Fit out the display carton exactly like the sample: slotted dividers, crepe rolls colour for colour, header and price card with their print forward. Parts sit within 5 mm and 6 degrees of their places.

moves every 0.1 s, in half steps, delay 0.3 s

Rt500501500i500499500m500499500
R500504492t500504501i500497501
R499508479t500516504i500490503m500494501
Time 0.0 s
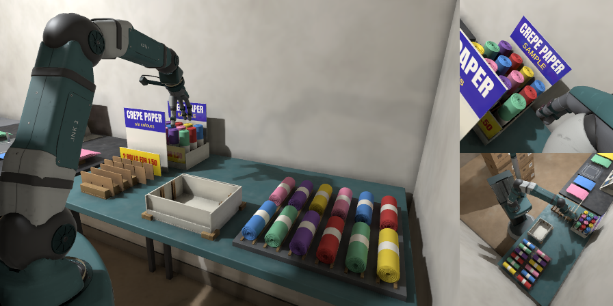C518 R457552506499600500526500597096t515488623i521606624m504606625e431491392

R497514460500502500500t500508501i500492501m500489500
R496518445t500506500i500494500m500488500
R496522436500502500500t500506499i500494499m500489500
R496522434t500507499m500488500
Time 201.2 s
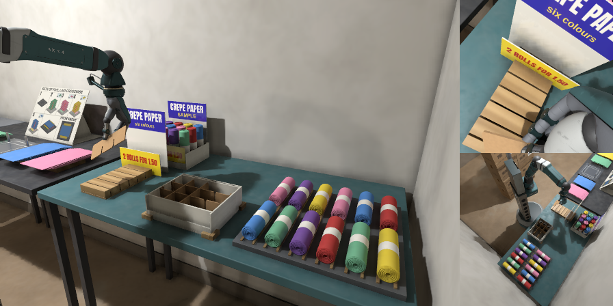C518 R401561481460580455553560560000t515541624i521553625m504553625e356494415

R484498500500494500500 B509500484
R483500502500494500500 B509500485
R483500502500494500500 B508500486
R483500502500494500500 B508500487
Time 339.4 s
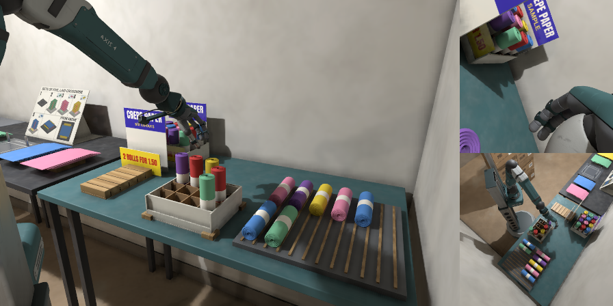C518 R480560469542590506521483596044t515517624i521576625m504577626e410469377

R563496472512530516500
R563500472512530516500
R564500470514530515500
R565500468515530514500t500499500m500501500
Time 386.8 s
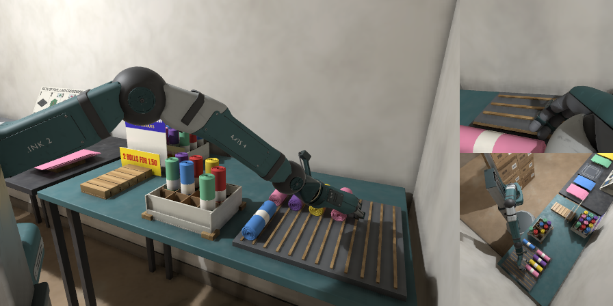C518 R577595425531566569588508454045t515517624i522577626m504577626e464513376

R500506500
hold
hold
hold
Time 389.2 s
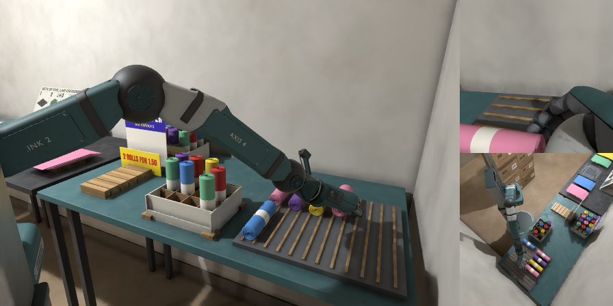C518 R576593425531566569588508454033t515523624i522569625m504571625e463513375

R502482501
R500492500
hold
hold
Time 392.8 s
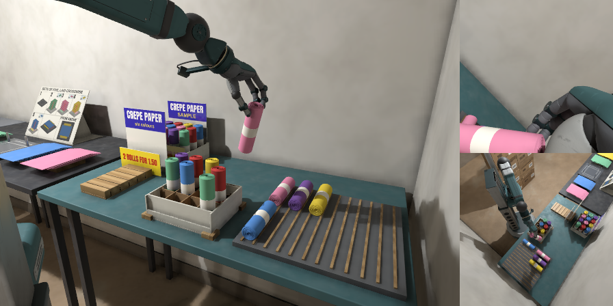C518 R515528434538592499560476576033t515523624i522569625m504571625e410466363

R443492511479472488500
R437494512482472487500
R430498513484472488500
R424502511484470488500
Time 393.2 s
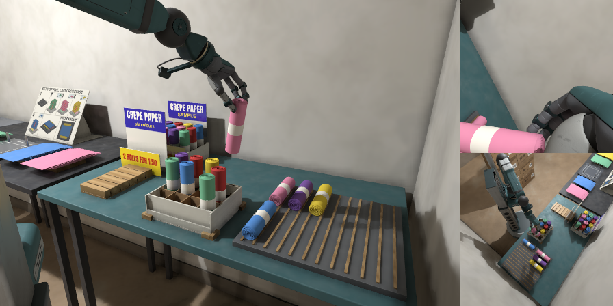C518 R505526435548587493542484589033t515523624i522570625m504571625e403464359

R424504511485472489500
R431508511489476491500
R447514508492482493500
R464524507494486494500
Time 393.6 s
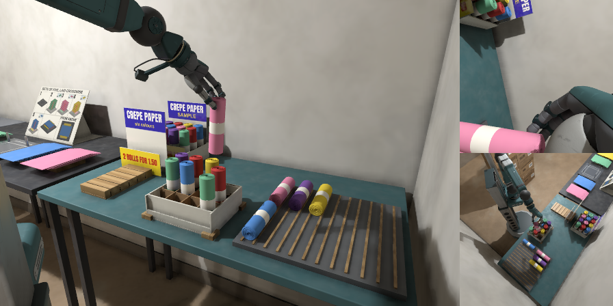C518 R490525437558581494521493598033t516523624i522570625m504571625e395463354

R478536506495490497500t501518495
R486550504
R493566505
R495574504
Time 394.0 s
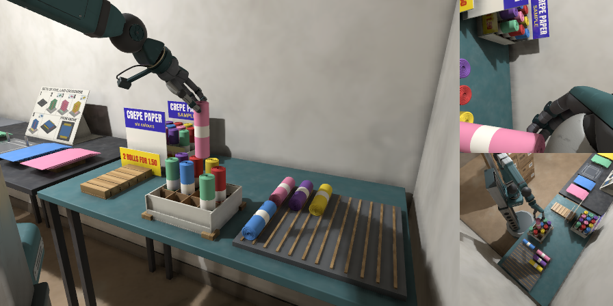C518 R481529439563578497508497600033t516523624i522570625m504571625e390462350

R499574502
R500564500
R501548498
R500532500
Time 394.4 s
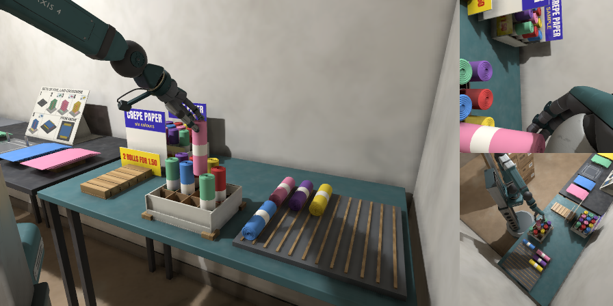C518 R480543439563578497507498600033t515523624i522570625m504571625e393463353

R500518500
hold
R498500499
hold
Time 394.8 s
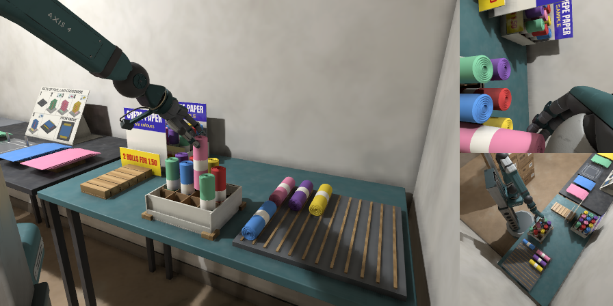C518 R480552439563578497507498600033t515523624i522570625m504571625e396463357

Rt500517496i499488497
hold
R500502500498498499500
R503504499499498497500
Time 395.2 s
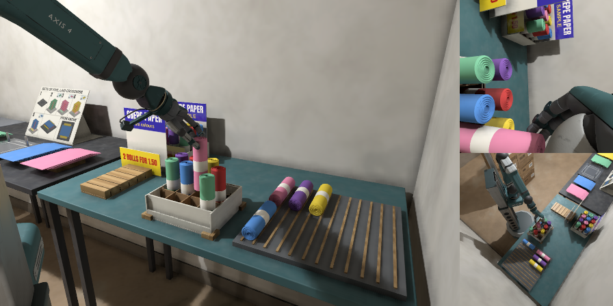C518 R480552439563578497507498600033t515523624i522570625m504571625e397463357

R503506499499498497500
R501510498
R500512500
R500512500
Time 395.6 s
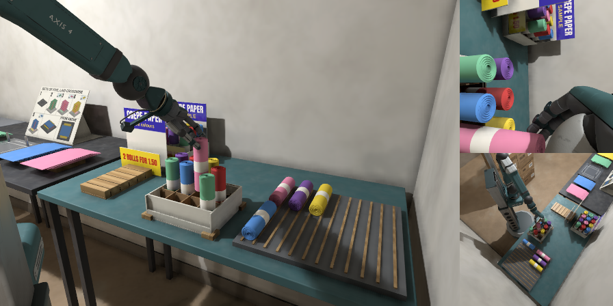C518 R480553439564577497506499600033t514523624i522569625m504571625e397463357

R501512498498498499500
R501510498
R500510500
R502512501
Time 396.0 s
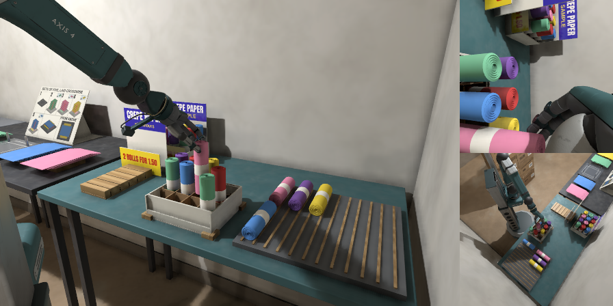C518 R480556439564577497506499600033t514523624i522569625m504571625e398463358

R502512501
R501512498
R501512498
R500512500
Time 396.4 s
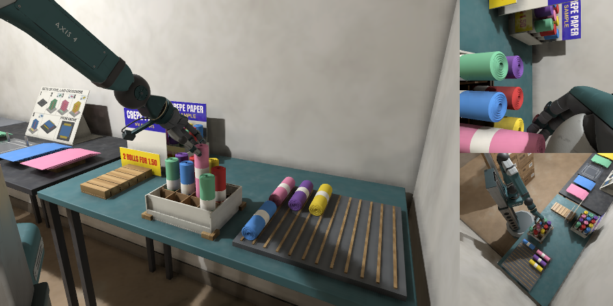C518 R480558439564576497505500600033t514523624i522569625m504571625e399463359

R500512500
R500510500
R500510500
R500512500
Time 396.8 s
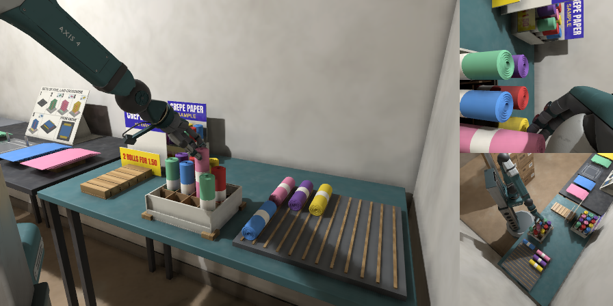C518 R480561439564576497505500600033t514523624i522569625m504571625e400464361

R498512499
R498510499
R500510500
R502512501
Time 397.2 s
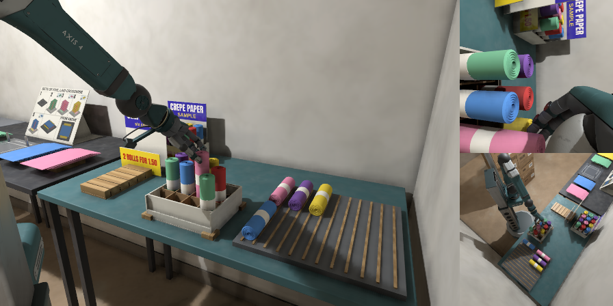C518 R480563439564576497505500600033t514523624i522569625m504571625e401464362

R500512500
R500512500
R500510500t502518496
hold
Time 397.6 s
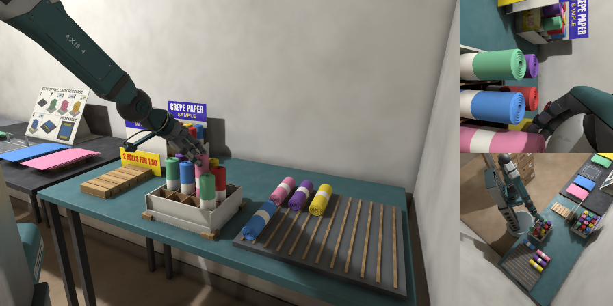C518 R480565439564576497505500600033t514523624i522569625m504571625e403464363

hold
hold
R500500500t502515497i499490498
R498504499t502511498i499493499m501496499
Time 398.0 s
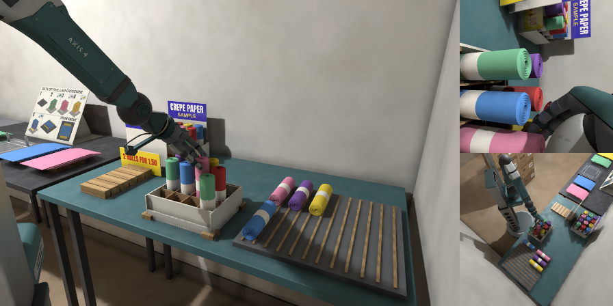C518 R480567439564576497505500600033t514523624i522569625m504571625e404465364

R497508501t501509498i499494499m501497499
R497508501t501507499i499495499m500498499
R499506502t500506499i500496499
R500506500t500505499
R500506500i500497499
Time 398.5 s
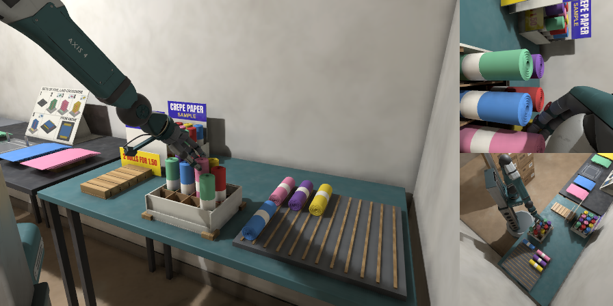C518 R480568439564576497505500600033t515522624i521570626m505571625e404465364

Rt500505499
Rm500499500
Rt500504500
hold
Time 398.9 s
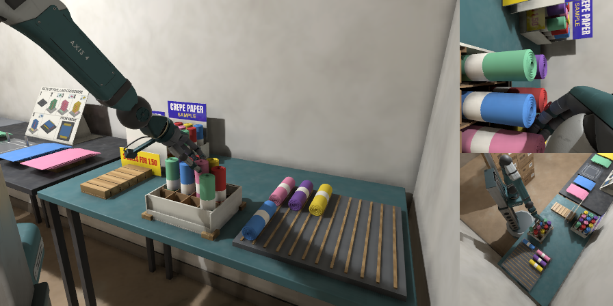C518 R480569439564576497505500600034t515521624i521570625m504571625e405465365

Rt500503500i500498500
Rt500501500i500499500m500499500
Rt500499500i500502500m500502500
Rt500497500i500504500m500504500
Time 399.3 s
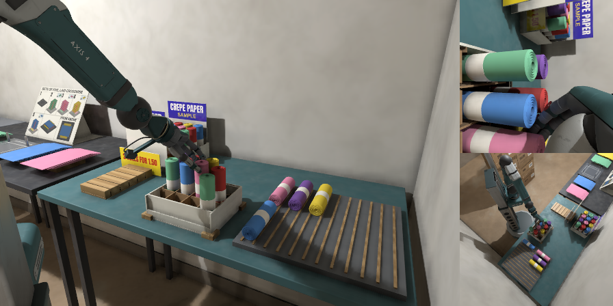C518 R480569439564577497505500600035t515521625i521570625m504572625e405465365

Rt500497500
Ri500504500
Rm500501500
hold
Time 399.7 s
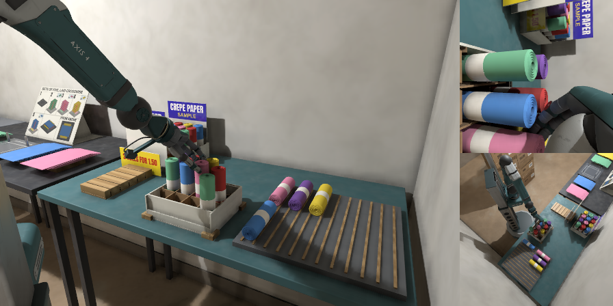C518 R480569439564577497505500600038t515520625i521572625m504573625e405465365

R500498500
R500492500
R500484500
R500476500
R500470500
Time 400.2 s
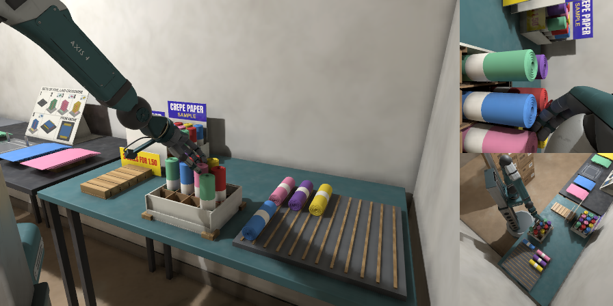C518 R480569439564577497505500600043t515518625i521576625m504576625e405465365

R500468500
R500474500
R500484500
hold
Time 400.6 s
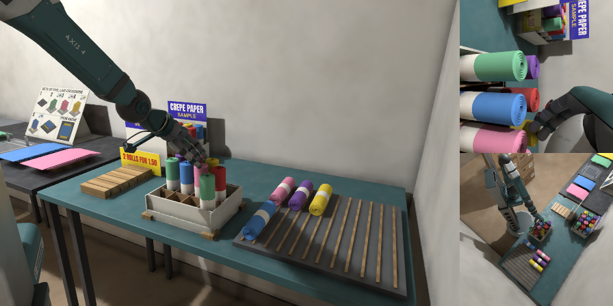C518 R480565439564576497505500600043t515518625i521576625m504576625e402464363

hold
R505498496505506503500
R508496493510512506500
R513492489515518511500
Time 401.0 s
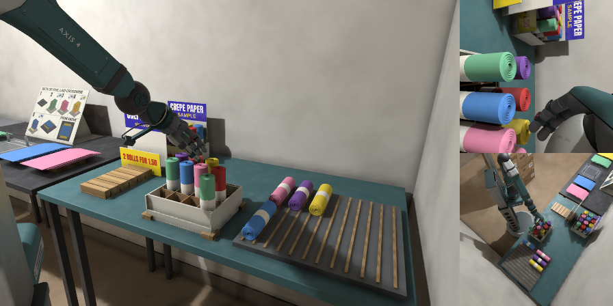C518 R480561439564577497505500600043t515518625i521576625m504576625e400464361

R516492484517524515500m500501500
R518490481519526516500
R518490481520526514500
R518490481521526515500
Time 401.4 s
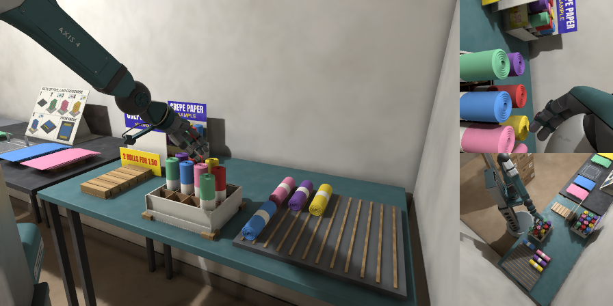C518 R481560438561579497513494599043t515518625i521576625m504576625e400464360

R518492481521526515500
R518492481521526515500
R518492481522526513500
R518490481522526513500
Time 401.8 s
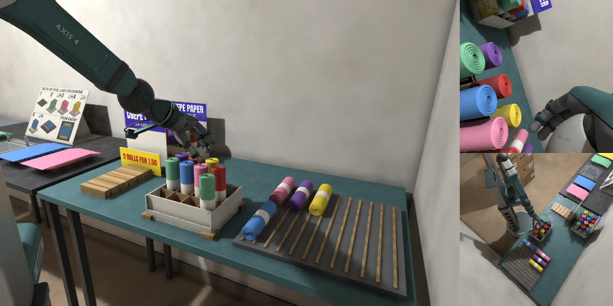C518 R484559434551586499532482593044t515517625i521576625m504577625e400463359

R519490479522524513500t500499500i500501500
R518492481522524513500
R520494482522524513500
R519494479522524513500
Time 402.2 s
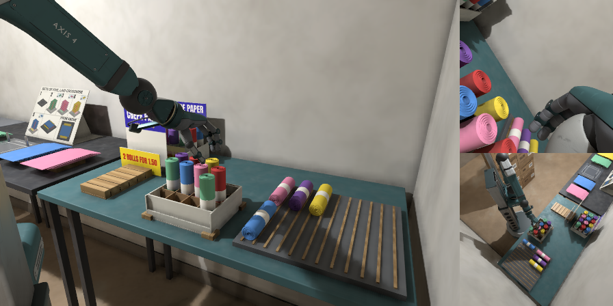C518 R488557430542591505551472581044t515517625i521576625m504577625e399463357

R518496478522524513500
R518498478523524511500
R519500479523524511500
R521502480523524511500
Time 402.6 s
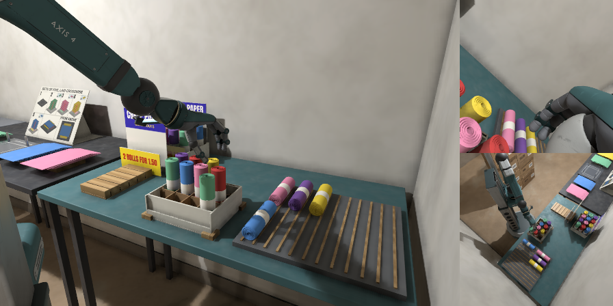C518 R491556427534593513568466565045t515517625i521577625m504577625e399463356

R521502480523524511500m500501500
R520504477525524512500
R520506477526524511500
R521508475526524511500
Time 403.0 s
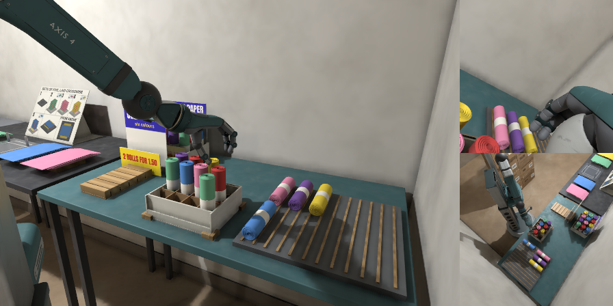C518 R495555423529593524581463546045t515517625i521577625m504577625e400463356

R519510476524524510500
R519512476524522510500
R520514474524522510500
R521518475527522509500
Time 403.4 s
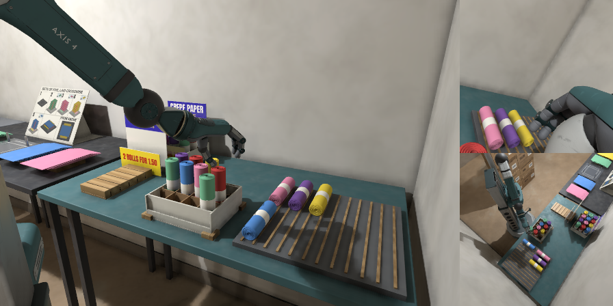C518 R499556419527589536590463524045t515517625i521577625m504577625e402464357

R521520475527522509500
R520520474527522509500
R518522473528522507500
R518524473528522507500
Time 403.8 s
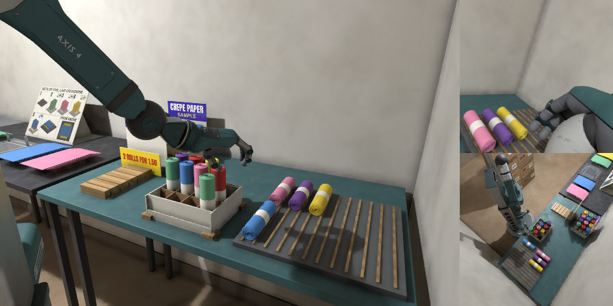C518 R503559415528583548595467502045t515517625i521577625m504578625e406464358

R520526474528522507500
R521528475528520507500
R521530475528520507500
R520538474528520507500
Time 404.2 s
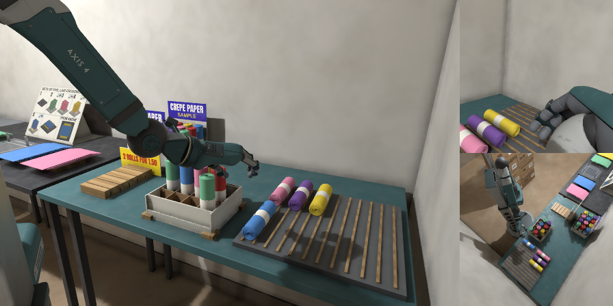C518 R506563410531574560595475481045t515517625i521577625m504578625e412466359

R519546476528520507500
R517552480523516504500
R514554485517510503500
R505556491508506502500
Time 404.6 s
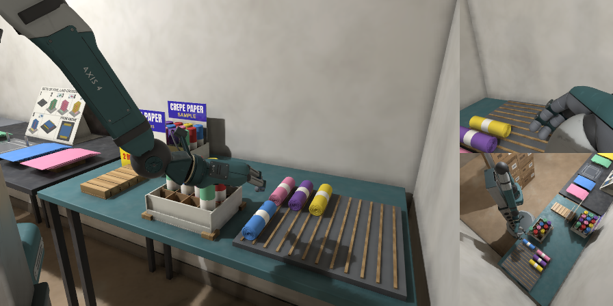C518 R511569406537562569592486463045t515517625i521577625m504578625e420469361

R500558496
R501550498
R501536498
R501518498
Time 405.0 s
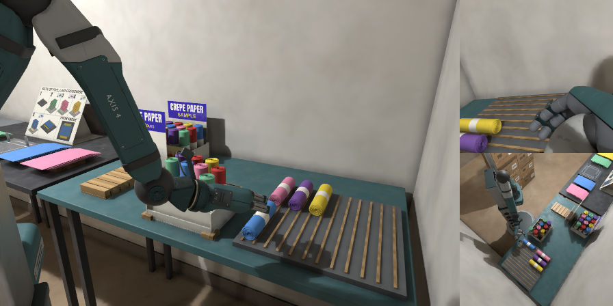C518 R513580403542554573589494454045t515517625i521577625m504578625e433475365

R500506500
hold
hold
hold
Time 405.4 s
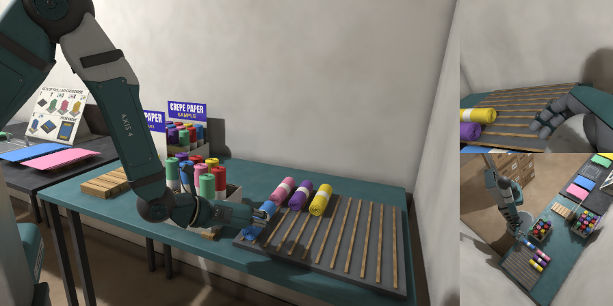C518 R514588403542554573588494454045t515517625i521577625m504578625e439481367

R502504501
R503508502
R505512503
R502512504
R501512503
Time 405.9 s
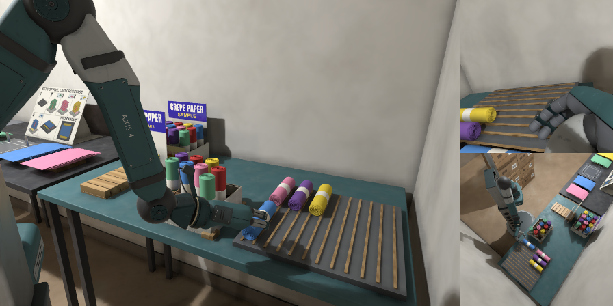C518 R514589403542554573588494454045t515517625i521577625m504578625e440481367

R500510500
R500510500
R500512500
R500512500
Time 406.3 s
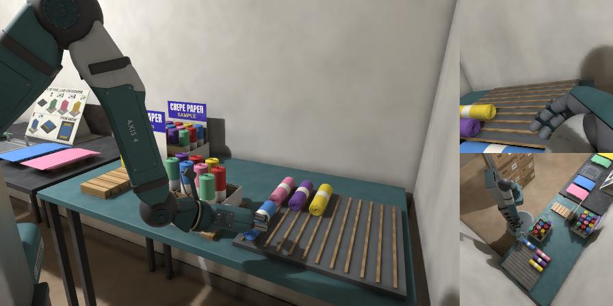C518 R514591404541554573589494454045t515517625i521577625m504578625e442483368

R500512500
R500512500
R498512499
R498514499
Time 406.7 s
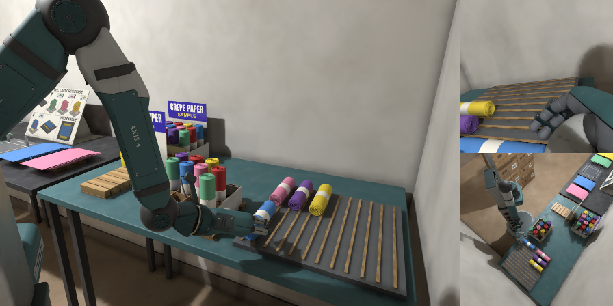C518 R514594404541554573589494454045t515517625i521577625m504578625e444485369

R500514500
R500512500
R500510500
hold
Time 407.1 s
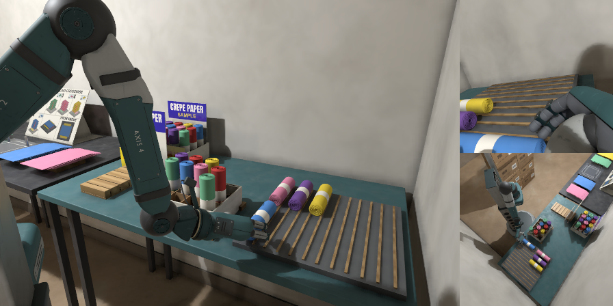C518 R514596404541554573589494454045t515517625i521577625m504578625e446487370

R500502500
hold
hold
hold
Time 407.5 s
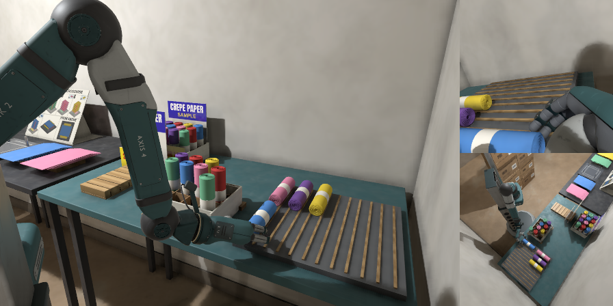C518 R514598404541554573589494454045t515517625i521577625m504578625e448488370

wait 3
Rt500506500i500495500m500495500
hold
Ri500495500m500495500
Rt500500499i500495500m500495500
Rt500504499i500497499m500499499
Rt501512498i500493499m500498499
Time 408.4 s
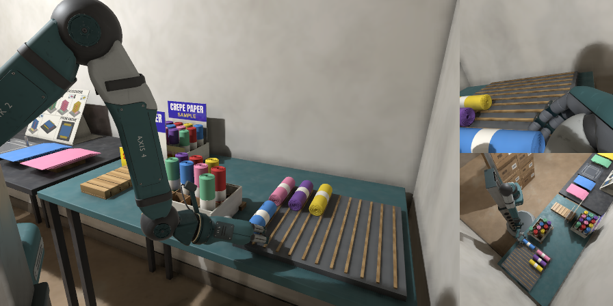C518 R514598404541554573589494454037t515521625i521573625m504573625e448488370

Rt502520496i499491498m500496499
Ri499489498m500495499
Rt502518495i499487497m500493498
Rt501518496i500486497
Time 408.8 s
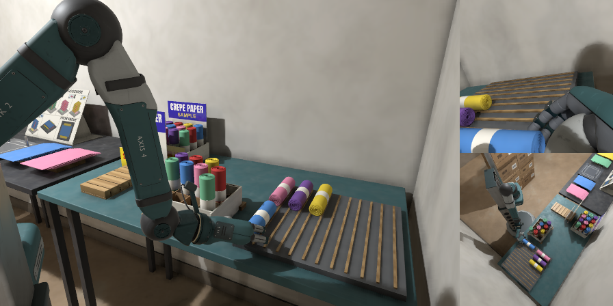C518 R514598404542554573589494454034t515522624i521572625m504571625e448488370

hold
hold
hold
R499494502
